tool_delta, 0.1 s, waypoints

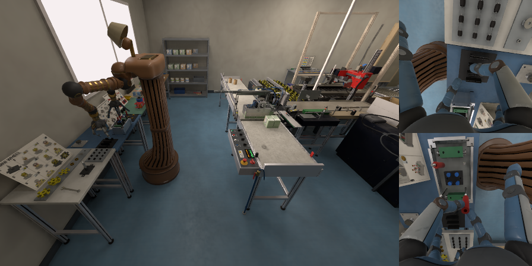R -973 847 1594, 0 100 0, 70 0 -71, 13, tips 0 -16 178, 124 0 174, 0 17 178, -116 0 177. L -1001 905 1252, 0 100 0, -60 0 -80, 37, tips 0 28 178, 146 0 158, 0 -28 179, -146 0 157. Base. Camera 1101, 0 58 82, 100 0 0

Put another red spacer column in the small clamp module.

R500501505500500501487t501516490i506500496m497476485r499500500 L500500500500500500501t500499500i500500501m500501500r500500500 B500500500
